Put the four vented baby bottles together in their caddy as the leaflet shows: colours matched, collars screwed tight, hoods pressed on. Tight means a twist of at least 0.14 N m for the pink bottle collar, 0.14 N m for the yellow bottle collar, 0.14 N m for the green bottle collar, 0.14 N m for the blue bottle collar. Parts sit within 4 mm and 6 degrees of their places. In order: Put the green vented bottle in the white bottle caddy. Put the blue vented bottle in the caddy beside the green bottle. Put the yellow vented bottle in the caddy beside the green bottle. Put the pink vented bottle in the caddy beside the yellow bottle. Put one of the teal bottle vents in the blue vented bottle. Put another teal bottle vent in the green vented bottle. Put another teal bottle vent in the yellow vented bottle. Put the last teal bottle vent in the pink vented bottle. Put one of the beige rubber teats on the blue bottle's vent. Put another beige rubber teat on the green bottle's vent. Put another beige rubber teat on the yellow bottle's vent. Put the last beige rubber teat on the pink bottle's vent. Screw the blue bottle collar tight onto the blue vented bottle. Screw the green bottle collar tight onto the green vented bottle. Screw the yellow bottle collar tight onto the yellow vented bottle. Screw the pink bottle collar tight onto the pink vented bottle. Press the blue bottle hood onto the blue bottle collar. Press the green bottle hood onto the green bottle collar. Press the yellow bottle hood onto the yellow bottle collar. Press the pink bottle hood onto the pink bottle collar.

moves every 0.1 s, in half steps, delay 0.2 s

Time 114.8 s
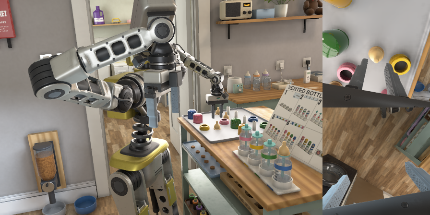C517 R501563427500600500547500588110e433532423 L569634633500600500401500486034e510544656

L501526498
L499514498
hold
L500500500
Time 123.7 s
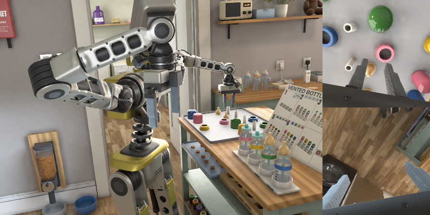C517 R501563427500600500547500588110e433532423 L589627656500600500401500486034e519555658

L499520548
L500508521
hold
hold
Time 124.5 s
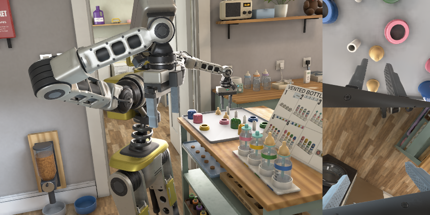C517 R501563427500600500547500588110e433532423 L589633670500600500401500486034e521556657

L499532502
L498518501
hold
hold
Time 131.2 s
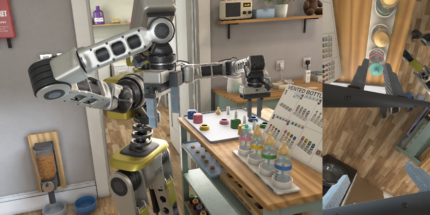C517 R501563427500600500547500588110e433532423 L590603540500600500401500486034e583563607

L493520604
L493518604
L495520603
L493522604
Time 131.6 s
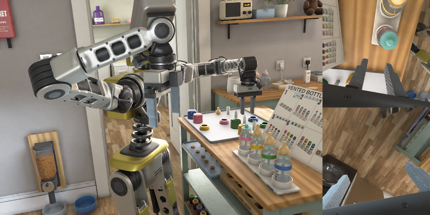C517 R501563427500600500547500588110e433532423 L589607563500600500401500486034e572564629

L492524604
L490524607
L491524608
L493522608e408484542
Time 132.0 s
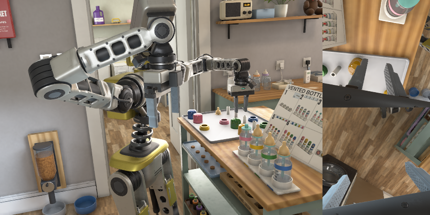C517 R501563427500600500547500588110e433532423 L588612585500600500401500486034e554562646

L494520605
L496518607
L496520611
L494518612
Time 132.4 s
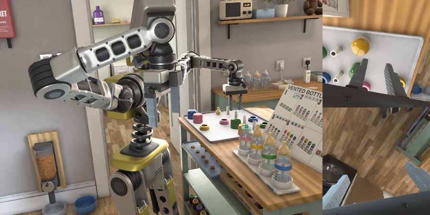C517 R501563427500600500547500588110e433532423 L586616609500600500401500486034e534558655

L493516610
L495520607e457496504
L496524605e469504502
L494522605
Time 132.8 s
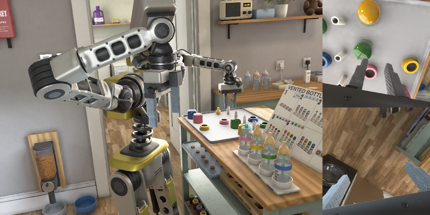C517 R501563427500600500547500588110e433532423 L585620633500600500401500486034e520554657

L492518606
L490520607
L492524606
L493524608e504512501
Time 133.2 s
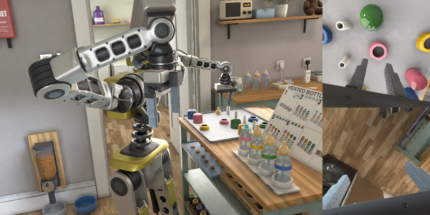C517 R501563427500600500547500588110e433532423 L584625656500600500401500486034e514554658

L494522605e513516501
L493522604e521520500
L495522601
L495520588
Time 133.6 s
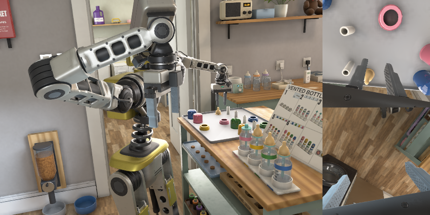C517 R501563427500600500547500588110e433532423 L582630676500600500401500486034e515556658

L496516569
L501508539
hold
hold
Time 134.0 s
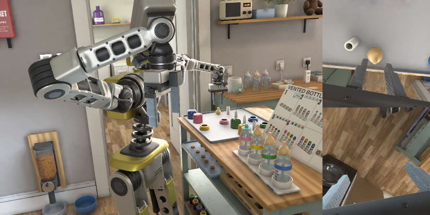C517 R501563427500600500547500588110e433532423 L581634695500600500401500486034e522560658

hold
L498522501
L499542502
L502540501
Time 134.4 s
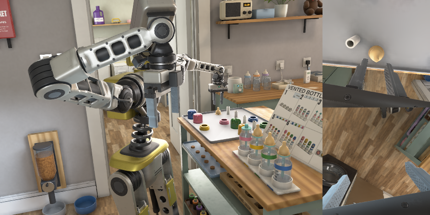C517 R501563427500600500547500588110e433532423 L581634697500600500401500486034e524560657

L504526499
L501512498
hold
hold
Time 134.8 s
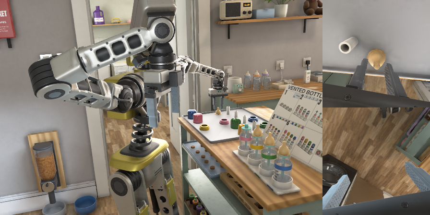C517 R501563427500600500547500588110e433532423 L581642697500600500401500486034e526562657

L500500500500500500466
hold
hold
hold
L501500496
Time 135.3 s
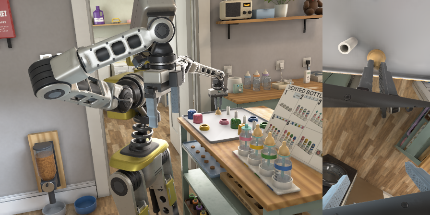C517 R501563427500600500547500588110e433532423 L581642697500600500401500486011e526562657

L500492471
L502482441e462488506
L504472416
L508466400
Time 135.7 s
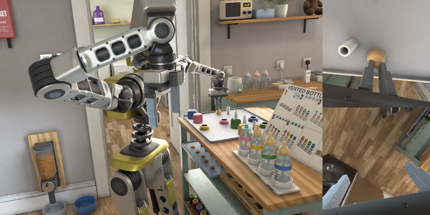C517 R501563427500600500547500588110e433532423 L582642694500600500401500486011e524561657

L505464397
L503462399
L501460398e479488500
L502458396e485496500
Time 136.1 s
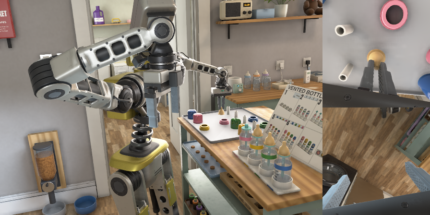C517 R501563427500600500547500588110e433532423 L583636677500600501401501486011e516556658

L505460397
L503464398
L504466395
L504464395
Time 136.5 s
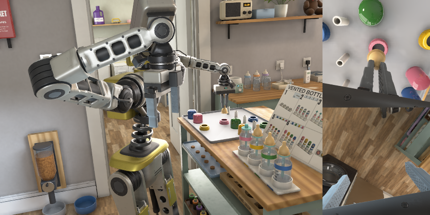C517 R501563427500600500547500588110e433532423 L583626652501600501401501486011e513554658

L502466396e529508500
L500466394e541512497
L502468396e551514496
L507470398
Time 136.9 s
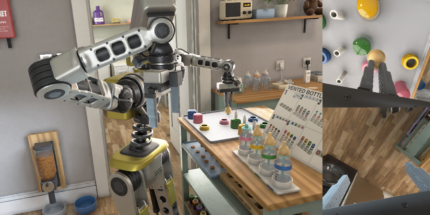C517 R501563427500600500547500588110e433532423 L584619632500600501401500486011e518554658

L509470398
L505470397
L502470394
L504472393
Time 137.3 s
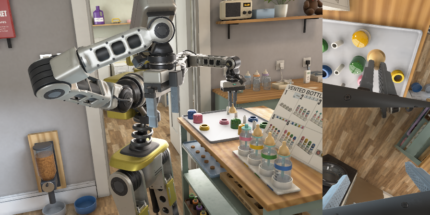C517 R501563427500600500547500588110e433532423 L585611607500600501401500486011e531557656

L504474393
L502476394
L502480394
L501486392
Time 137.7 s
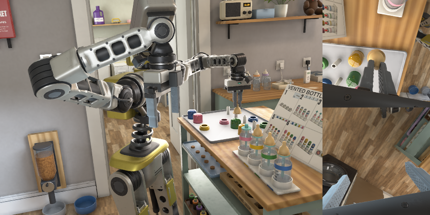C517 R501563427500600500547500588110e433532423 L585606587500600501401500486011e552561647

L501490392
L502494396e569504412
L502506418
L504518447
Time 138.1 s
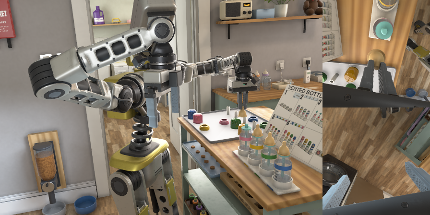C517 R501563427500600500547500588110e433532423 L585602564500600501401500486011e571564629

L502516477
hold
hold
hold
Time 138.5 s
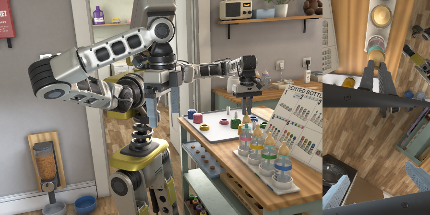C517 R501563427500600500547500588110e433532423 L586604548500600501401500486011e578565618

L502512501
L503522503
L503520503
L500514500
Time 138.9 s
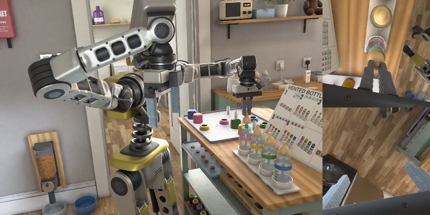C517 R501563427500600500547500588110e433532423 L586604548500600500401500486011e578566618

L499512498
L500512500
L500512500
L499512502
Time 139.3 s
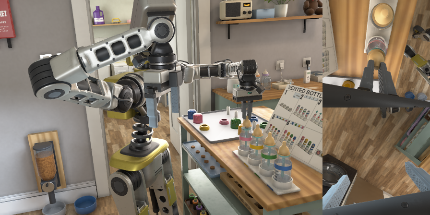C517 R501563427500600500547500588110e433532423 L586608549500600500401500486011e578567619

hold
hold
L500502500
hold
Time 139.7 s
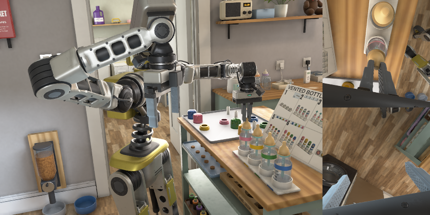C517 R501563427500600500547500588110e433532423 L586610549500600500401500486011e577568619

hold
hold
L500502500500500500519
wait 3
L501484504
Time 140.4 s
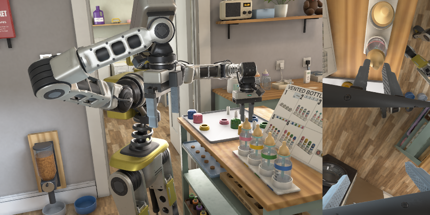C517 R501563427500600500547500588110e433532423 L586610549500600500401500486025e577568619

L503456510
L510452528500492500500
L520474557500480500500
L528502579500470500540
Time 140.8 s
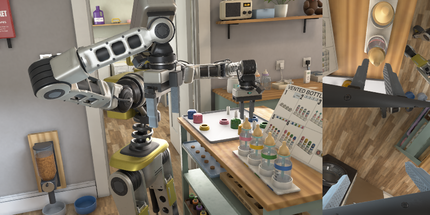C517 R501563427500600500547500588110e433532423 L586606550500600500401500486030e577566620

L531522589500468500540
L532532593500468500522
L534536592500468500500
L534536592502470499500
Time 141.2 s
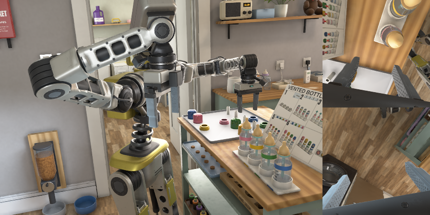C517 R501563427500600500547500588110e433532423 L591605565500600500406500467070e569565632

L534534592502470499500
L534532592500468500500
L534534594500468500500
L534538594500470500500
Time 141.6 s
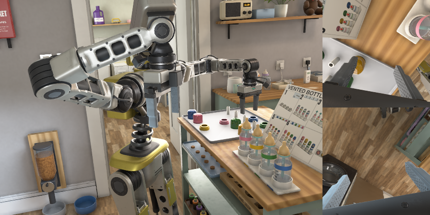C517 R501563427500600500547500588110e433532423 L598612583500600500414500449072e557563643

L536540592500470500500
L536540592501468498500
L535540590501468498500
L535538590500468500500
